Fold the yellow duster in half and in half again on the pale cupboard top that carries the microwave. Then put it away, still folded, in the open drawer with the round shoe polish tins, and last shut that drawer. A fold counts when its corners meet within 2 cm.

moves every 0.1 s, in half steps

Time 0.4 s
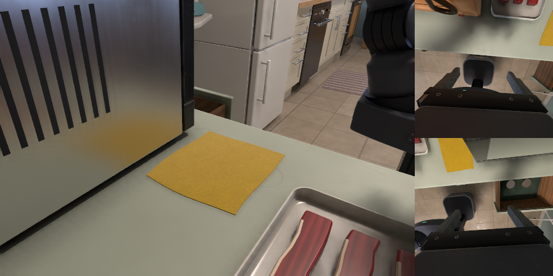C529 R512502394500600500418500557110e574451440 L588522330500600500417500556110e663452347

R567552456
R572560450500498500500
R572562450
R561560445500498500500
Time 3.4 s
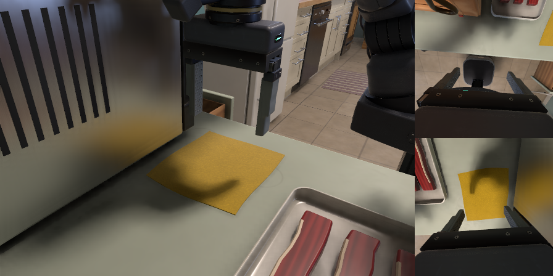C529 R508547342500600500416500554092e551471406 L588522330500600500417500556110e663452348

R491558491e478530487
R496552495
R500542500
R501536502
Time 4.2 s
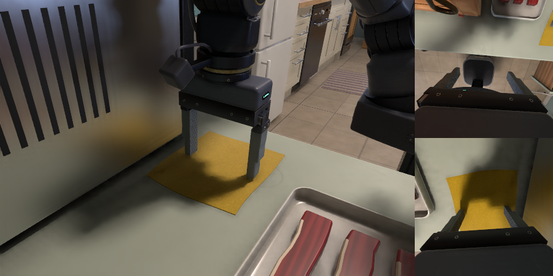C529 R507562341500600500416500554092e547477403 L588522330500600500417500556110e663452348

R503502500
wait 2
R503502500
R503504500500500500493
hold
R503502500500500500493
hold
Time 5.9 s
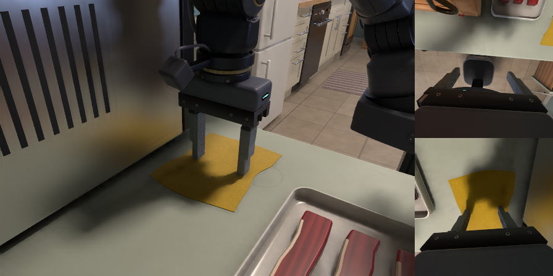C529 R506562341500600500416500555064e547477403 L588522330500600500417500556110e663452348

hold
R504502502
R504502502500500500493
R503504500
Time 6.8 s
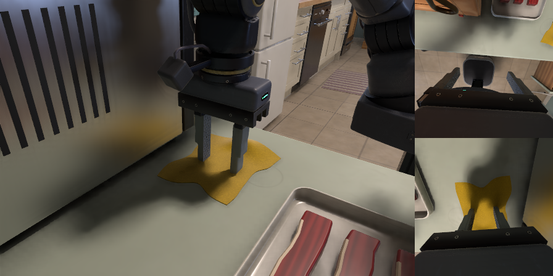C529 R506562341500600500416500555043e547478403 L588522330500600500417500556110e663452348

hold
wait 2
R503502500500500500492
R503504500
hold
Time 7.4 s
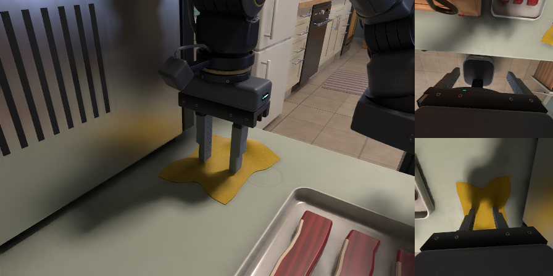C529 R506562341500600500416500555036e547477403 L588522330500600500417500556110e663452348

hold
hold
hold
R504504502500500500493
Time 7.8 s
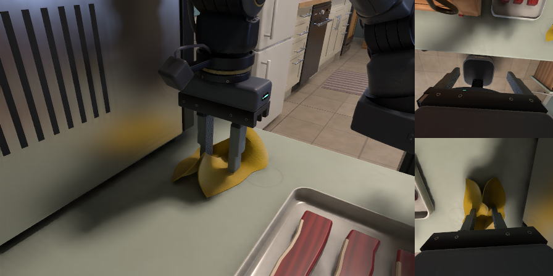C529 R506562341500600500416500555036e547477403 L588522330500600500417500556110e663452348

R504502502
hold
hold
R504502502500500500492
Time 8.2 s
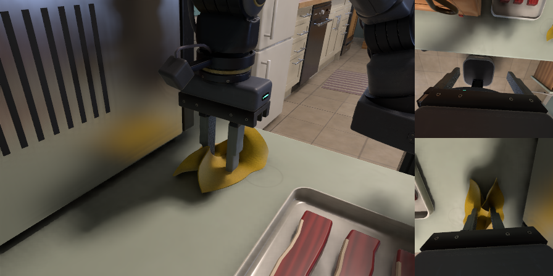C529 R506562341500600500416500555023e547477403 L588522330500600500417500556110e663452348

R503504500
R503504500
hold
hold
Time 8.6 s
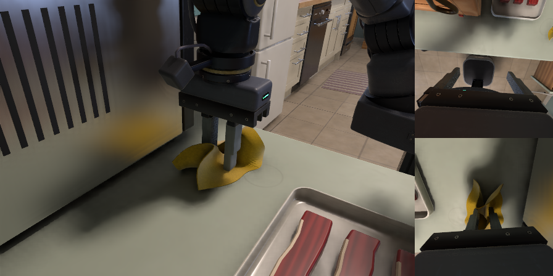C529 R506562341500600500416500555021e547477403 L588522330500600500417500556110e663452348

hold
R503504500502500499511
hold
R503502500
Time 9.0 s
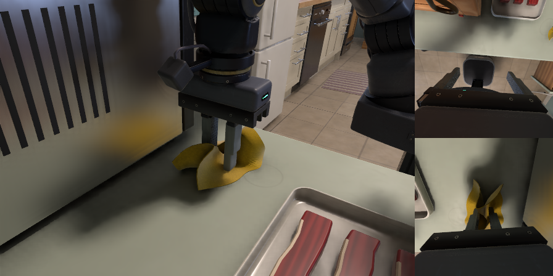C529 R506562341500600500416500555021e547478403 L588522330500600500417500556110e663452348

hold
hold
hold
R504502502500500500511
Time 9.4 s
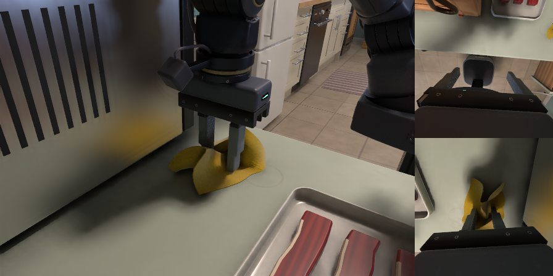C529 R506562341500600500416500555039e547478403 L588522330500600500417500556110e663452348

hold
R503504500500500500510
hold
R503502500500500500511
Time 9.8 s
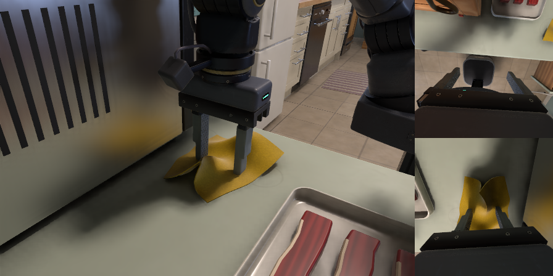C529 R507562341500600500416500555053e547478403 L588522330500600500417500556110e663452348

hold
hold
R504504502
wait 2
R503494500
R504486502500498500516
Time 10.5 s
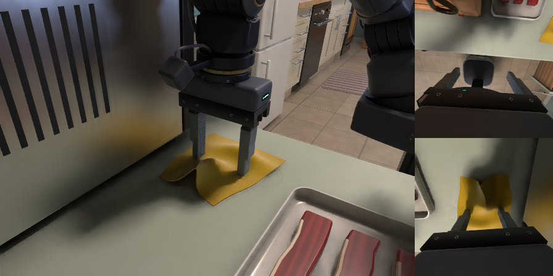C529 R507562341500600500416500555064e547477403 L588522330500600500417500556110e663452348

R508480507
R513480515500500500526
R518486524
R521494532
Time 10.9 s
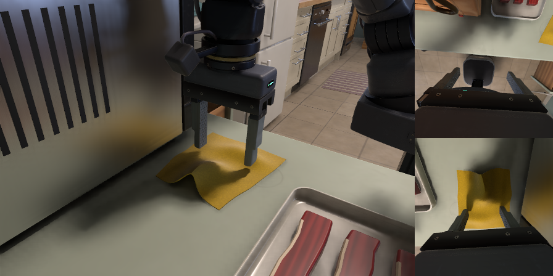C529 R509559343500600500416500555079e549474406 L588522330500600500417500556110e663452348

R521502532
R519506526
R513510515
R506512505
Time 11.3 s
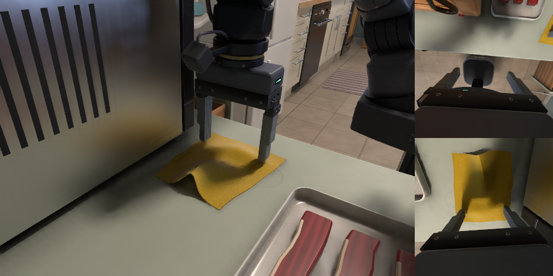C529 R512560348500600500416500555090e550471410 L588522330500600500417500556110e663452348

R503512500
R503510500
hold
R502502503
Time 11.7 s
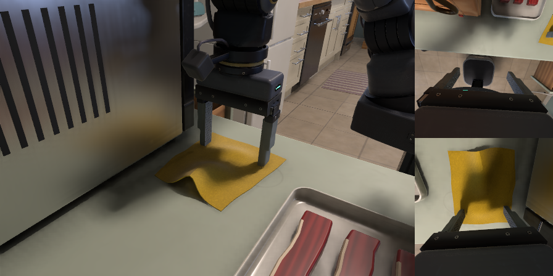C529 R512562349500600500416500555090e550471410 L588522330500600500417500556110e663452348

hold
hold
R503502500500500500490
hold
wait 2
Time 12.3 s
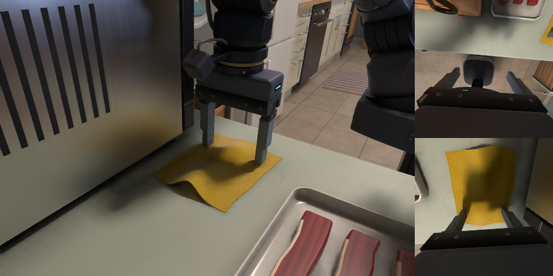C529 R512562349500600500416500555080e550471410 L588522330500600500417500556110e663452348

hold
hold
R502502503500500500490
R504502502500500500490
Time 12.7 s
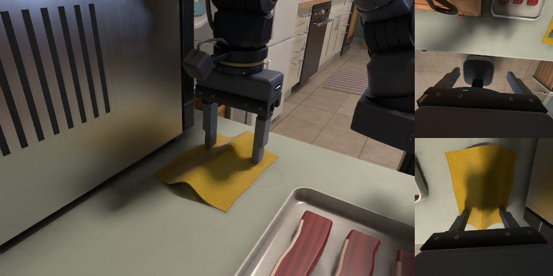C529 R512562349500600500416500555070e550471410 L588522330500600500417500556110e663452348

R503502500
hold
R503502500500500500492
hold
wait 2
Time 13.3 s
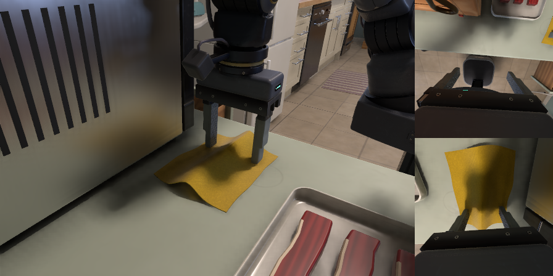C529 R512562349500600500416500555069e550471410 L588522330500600500417500556110e663452348

hold
hold
R503500500500500500490
R503502500
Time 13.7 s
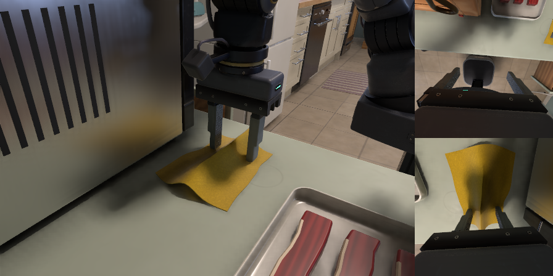C529 R512562349500600500416500555053e550471410 L588522330500600500417500556110e663452348

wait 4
R501496502
R502490499500500500513
R497486492
R493486483
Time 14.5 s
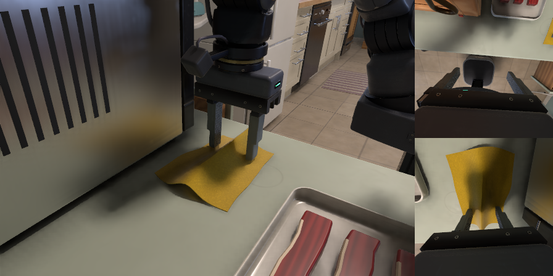C529 R511561348500600500416500555052e550471410 L588522330500600500417500556110e663452348

R487492475
R483496470
R486500473
R489502478
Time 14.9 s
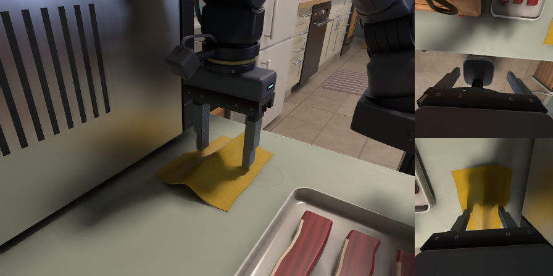C529 R508560343500600500416500555066e548475405 L588522330500600500417500556110e663452348

R493506488
R499508496
R500508500
R501508502
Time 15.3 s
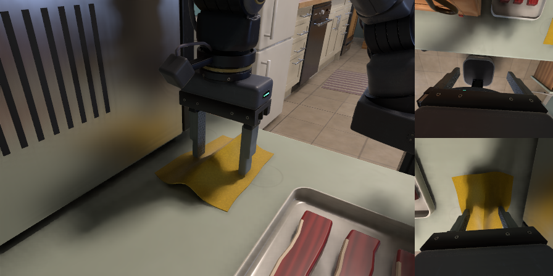C529 R507562341500600500416500555066e547477403 L588522330500600500417500556110e663452348

hold
hold
R503502500500500500490
hold
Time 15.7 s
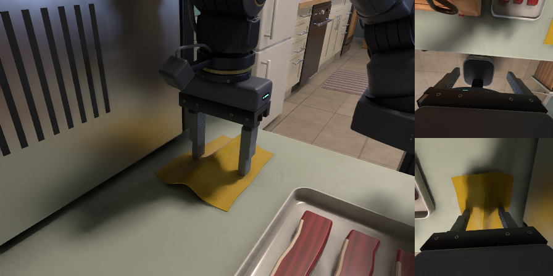C529 R507562341500600500416500555064e547477403 L588522330500600500417500556110e663452348

hold
hold
R504502502502500499492
hold
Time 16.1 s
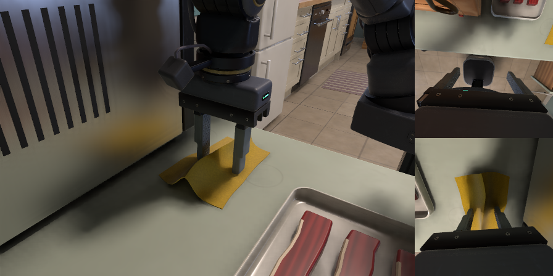C529 R507562341500600500416500555048e547477403 L588522330500600500417500556110e663452348

R503502500
hold
hold
R503502500500500500490
R503502500500500500490
